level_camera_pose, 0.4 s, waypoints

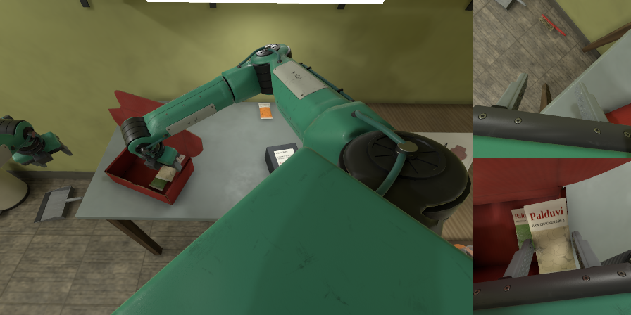R -223 605 404, 8 97 22, 95 -1 -31, 57. L -617 601 432, -22 93 30, 80 0 60, 70. Base. Head -43 54. Camera 732, 0 81 59, 100 0 0
R444651351508597522595499469057 L346650358478593530580500560070 B500500500 E500500

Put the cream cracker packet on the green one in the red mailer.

R429666356508597523595500469055 E503499
